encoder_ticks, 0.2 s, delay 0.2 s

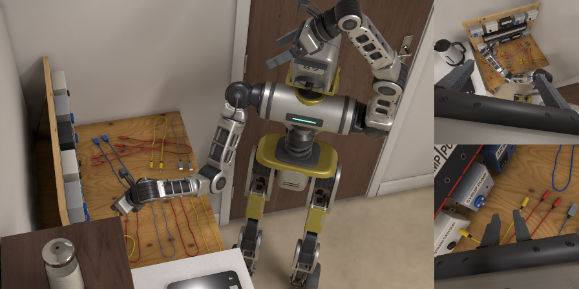R joints 36 6 31 87 -55 -103 58, 400 -540 113, -22 -60 -77, -94 34 0, 24. L joints 155 0 -85 36 -22 93 -25, 273 -104 735, 4 -75 -67, -99 6 -12, 110. Torso joints 473. Base. Camera 1516 1 1646, -69 -14 -71, -24 97 5
2454,2113,2405,3038,1425,879,2709,24,3813,2053,1076,2463,1799,3107,1765,110,473,0,0,2048

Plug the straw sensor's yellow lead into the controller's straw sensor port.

2569,2121,2583,2858,1240,875,2939,24,3813,2049,1076,2455,1799,3111,1763,110,472,0,0,2048
